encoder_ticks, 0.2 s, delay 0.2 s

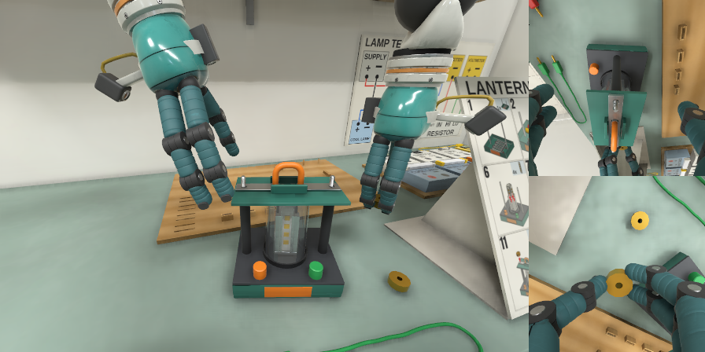R joints 97 75 -98 115 96 -68 -67, 405 -260 928, 1 0 -100, -56 83 0, 16, tips 0 -17 145, 12 16 146, -12 17 146. L joints 96 38 -78 90 -73 69 53, 441 -44 989, -9 -34 -94, 96 -27 1, 119, tips 0 69 146, 12 -67 147, -12 -67 147. Torso joints 487. Base. Head -16 24. Camera 197 -25 1078, 88 -25 -41, -27 -96 0
3148,2906,931,3360,3136,1277,1287,16,0,-17,145,12,16,146,-12,17,146,3143,2478,1165,3067,1216,2837,2650,119,0,69,146,12,-67,147,-12,-67,147,487,0,0,2048,1867,2321

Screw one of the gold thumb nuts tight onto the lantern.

3214,2922,973,3358,3212,1195,1233,1,0,-6,141,12,8,143,-12,7,143,2890,2539,1250,3033,1303,2701,2380,126,0,75,146,12,-74,147,-12,-74,147,487,0,0,2048,1868,2321
